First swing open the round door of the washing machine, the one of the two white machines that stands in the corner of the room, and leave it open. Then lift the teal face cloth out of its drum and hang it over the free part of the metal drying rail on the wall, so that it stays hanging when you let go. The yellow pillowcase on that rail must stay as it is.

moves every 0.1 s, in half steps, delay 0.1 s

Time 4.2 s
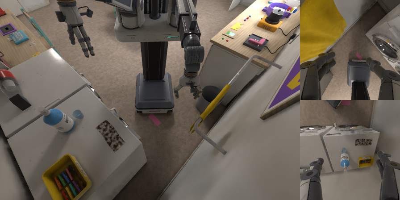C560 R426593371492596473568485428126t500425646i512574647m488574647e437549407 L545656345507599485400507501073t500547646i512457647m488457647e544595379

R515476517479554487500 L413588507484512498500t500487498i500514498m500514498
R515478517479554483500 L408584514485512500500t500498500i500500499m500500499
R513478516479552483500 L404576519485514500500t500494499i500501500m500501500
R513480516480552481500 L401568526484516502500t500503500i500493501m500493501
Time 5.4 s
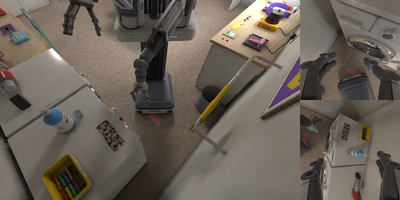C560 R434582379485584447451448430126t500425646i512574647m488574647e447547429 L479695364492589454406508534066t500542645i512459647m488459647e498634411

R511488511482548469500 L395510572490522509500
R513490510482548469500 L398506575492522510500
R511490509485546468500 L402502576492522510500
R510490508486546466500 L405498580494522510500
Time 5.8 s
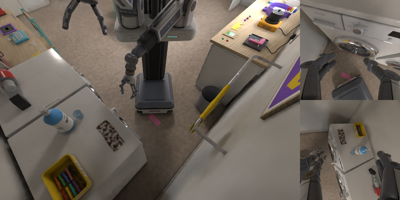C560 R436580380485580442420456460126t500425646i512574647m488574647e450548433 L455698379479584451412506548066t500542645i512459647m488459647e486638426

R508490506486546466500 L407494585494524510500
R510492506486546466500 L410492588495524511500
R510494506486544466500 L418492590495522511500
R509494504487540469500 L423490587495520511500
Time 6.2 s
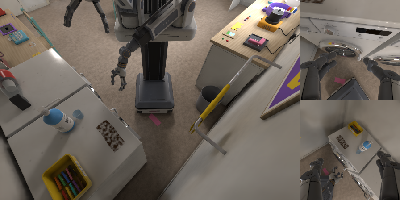C560 R438578382485578439403477495126t500425646i512574647m488574647e451548436 L435697397465580451421503562066t500542645i512459647m488459647e477640440

R507494503491530475500 L440490573496518509500
R506496502494520482500 L461492549500512506500
R504498502497512490500 L480494527501506503500
L494496510
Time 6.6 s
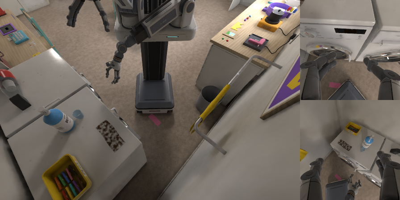C560 R439577382485577437401494516126t500425646i512574647m488574647e452549437 L423695411456577454428500570066t500542645i512459647m488459647e471640451

L499498502500502500500
hold
L502498501
hold
hold
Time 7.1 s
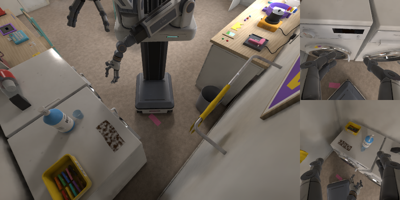C560 R439578382485577438402495517126t500425646i512574647m488574647e452549437 L423695412455577454429500570066t500542645i512459647m488459647e471640452

R504496502 L502496501
hold
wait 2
L502500501
R502504501e500508500 L502504501e503506503
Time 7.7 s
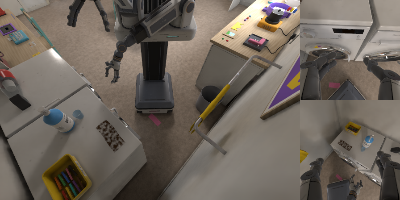C560 R439577382485577438402495516126t500425646i512574647m488574647e452548437 L423695412455577454429500570066t500542645i512459647m488459647e471640452

R502514501e500516500 L502512501e502516501
R502522501e500524500 L502520501e502524501
R502526501e502528501 L502528501e501530503
R501532503e500536500 L499534502e500536500
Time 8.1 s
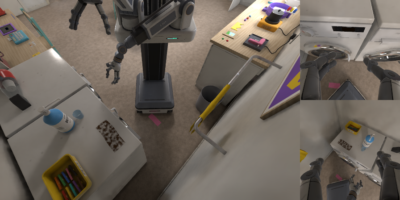C560 R439581382485577438402495516126t500425646i512574647m488574647e452552437 L423699412455577454429500570066t500542645i512459647m488459647e471643452

R501540503e499544502 L499540502e500544500
R502548501e500550500 L502546501e502548501
R502552501e500554500 L502552501e502554501
R502552501e499554502 L502552501e500554500
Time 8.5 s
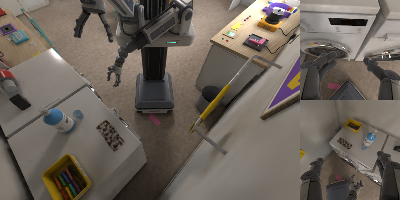C560 R439591382485577438402495516126t500425646i512574647m488574647e452561437 L423709412455577454429500570066t500542645i512459647m488459647e471652452

R500548500e500550500 L500548500e500550500
R502542501e500544500 L500542500e500544500
R502540501e500542500 L500540500e500542500
R501538503e500540500 L502536501e502540501
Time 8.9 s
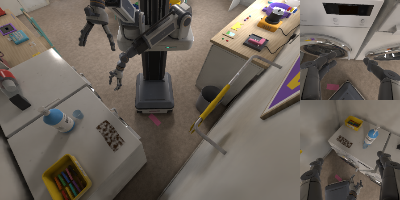C560 R439602382485577438402495516126t500425646i512574647m488574647e452572438 L423719412455577454429500570066t500542645i512459647m488459647e471663452

R501532503e500536500 L502532501e502536501
R502534501e500538500 L502534501e502538501
R502540501e500544500 L500540500e500544500
R502544501e500546500 L500544500e500546500
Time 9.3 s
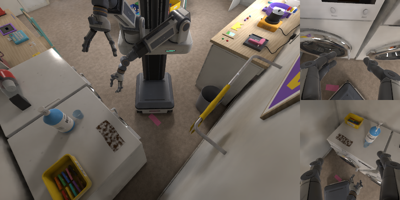C560 R439610382485577438402495516126t500425646i512574647m488574647e452580438 L423728412455577454429500570066t500542645i512459647m488459647e471671452

R502544501e500546500 L500544500e500546500
R502542501e500544500 L502540501e502544501
R502542501e500544500 L502542501e502544501
R502536501e500538500 L501536503e502540501
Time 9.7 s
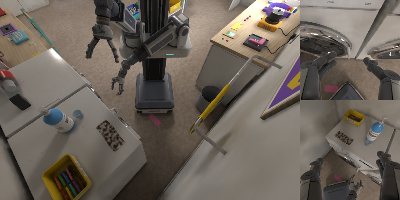C560 R439620382485577438402495516126t500425646i512574647m488574647e452590438 L423738412455577454429500570066t500542645i512459647m488459647e471681452

R502534501e500536500 L499534502e500538500
R501538503e500540500 L500538500e500542500
R501536503e499538502 L500536500e500540500
R500534500e500536500 L502534501e502538501
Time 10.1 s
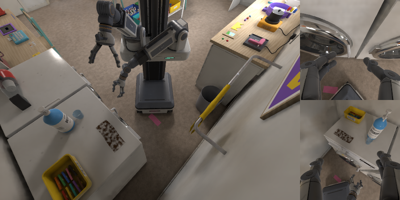C560 R439629382485577438402495516126t500425646i512574647m488574647e452598438 L423746412455577454429500570066t500542645i512459647m488459647e471690452

R500540500e500544500 L502540501e502544501
R502544501e500546500 L500544500e500546500
R502542501e502544501 L500542500e500544500
R502540501e500542500 L502540501e502542501
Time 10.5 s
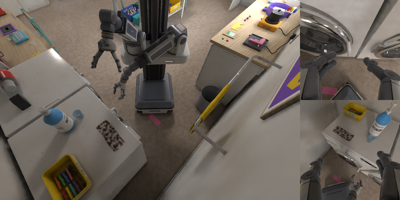C560 R439638382485577438402495516126t500425646i512574647m488574647e452607438 L423755412455577454429500570066t500542645i512459647m488459647e471699452

R502536501e500538500 L502536501e502538501
R502532501e500534500 L500532500e500536500
R502532501e500536500 L500532500e500536500
R501538503e500540500 L500538500e500542500
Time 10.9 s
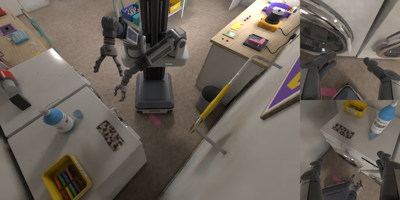C560 R439646382485577438402495516126t500425646i512574647m488574647e452616438 L423763412455577454429500570066t500542645i512459647m488459647e471707452

R501536503e499538502 L502536501e502540501
R500536500e500538500 L502534501e502538501
R500538500e500542500 L500538500e502542501
R502538501e500542500 L500538500e500542500
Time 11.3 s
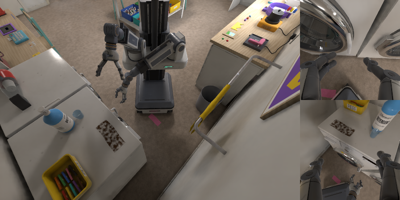C560 R439654382485577438402495516126t500425646i512574647m488574647e452624438 L423772412455577454429500570066t500542645i512459647m488459647e471715452

R502532501e500536500 L501534503e502538501
R502526501e500530500 L501526503e503530503
R502518501 L500518500
R502510501e500514500 L500512500e500514500
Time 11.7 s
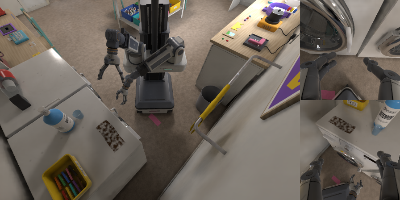C560 R439661382485577438402495516126t500425646i512574647m488574647e452632437 L423779412455577454429500570066t500542645i512459647m488459647e471723452

hold
hold
hold
hold
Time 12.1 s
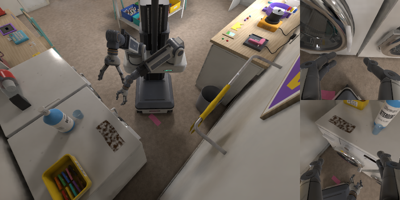C560 R439662382485577438402495516126t500425646i512574647m488574647e452633437 L423780412455577454429500570066t500542645i512459647m488459647e471725452

hold
L493514491t500496500i500504500m500504500
L483532478t500493500i500506500m500506500
L469552464t500491499i500507499m500507499
L460564455499498502500t500498500i500503500m500503500
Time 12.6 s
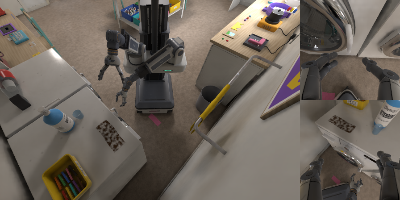C560 R439662382485577438402495516126t500425646i512574647m488574647e452634437 L420785409455577454429500570057t500537645i512463647m488463647e469728450

L459572453t500496500i500505500m500505500
L461570454t500497500i500502500m500502500
L467560460t500483496i500512498m500512498
L472548469t500499500i500502500m500502500
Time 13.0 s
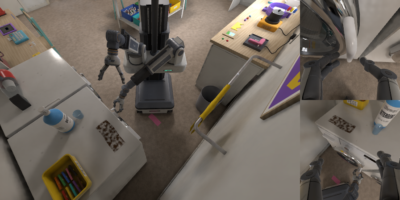C560 R439662382485577438402495516126t500425646i512574647m488574647e452634437 L411800398455577454428500570047t500532645i512468646m488468646e459742440

L480534479t500493499i500507499m500507499
L486520486t500507502i500497501m500497501
L494508493
hold
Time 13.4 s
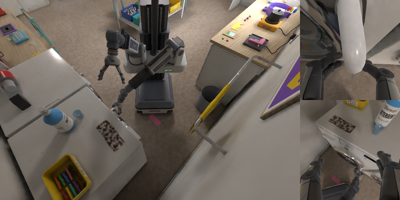C560 R439662382485577438402495516126t500425646i512574647m488574647e452634437 L407807394455577454428500569038t500528645i512474645m488472646e454749435

Lt500491501i500506502m500508501
Lt500488500i500509501m500511500
Lt500488500i500510501m500512500
Lt500494500i500510501m500506500
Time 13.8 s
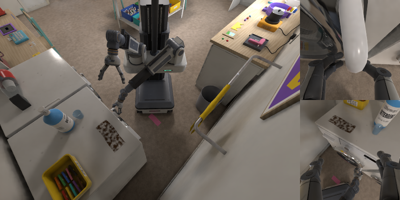C560 R439662382485577438402494516126t500425646i512574647m488574647e452634437 L408807394456577453428500569027t500521646i512477646m488478647e454750435

Lt500495500i500505500m500505500
Li500506500m500504500
Lt500494498i500506498m500505499
Lt500487494i500512496m500510496
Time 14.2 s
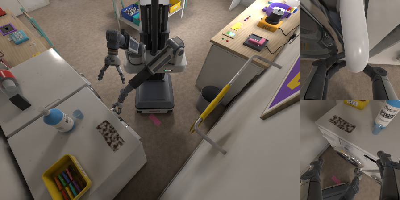C560 R439662382485577438402494516126t500425646i512574647m488574647e452634437 L408807394456577453428500569015t500515646i512482647m488485647e454750435

Lt500484493i500515495m500512495
Lt500504502i500501501m500498501
Lt500508504
Lt500510504i500492504m500497502
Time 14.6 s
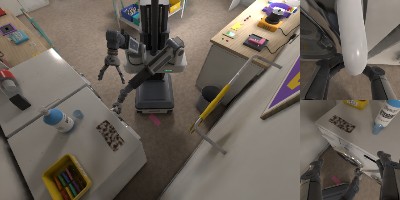C560 R439662382485577438402495516126t500425646i512574647m488574647e452634437 L407807394455576454428500569004t500510644i512492644m488487646e454750435

Lt500504501i500491504
L502498501t500494500i500499503m500505500
L505496504502504501500t500493499i500500502m500506499
L516496513502510501500t500493499i500502501m500504499
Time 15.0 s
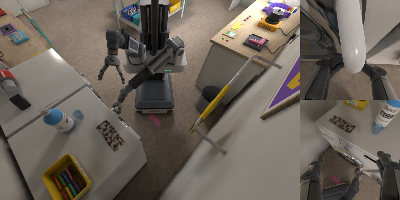C560 R439662382485577438402495516126t500425646i512574647m488574647e452634437 L407807394455576454428500570008t500513646i512490646m488487647e454750435

L532498526500516500500t500494499i500505500m500501499
L552498536500524500500t500499500i500502500m500503499
L570498546500530500500t500487494i500508496m500514495
L582498549500534500500t500476486i500516491m500523490
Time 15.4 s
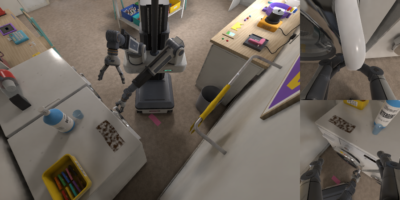C560 R439662382485577438402495516126t500425646i512574647m488574647e452634437 L415807400449576461439500579003t500510646i512494646m488486648e462749437

L589498547501536498500t500470479i500521487m500528485
L591498542501538498500t500474482i500516491
L594496539502538501500t500475483i500514493m500525486
L598496536502538501500t500476485i500514493m500523487
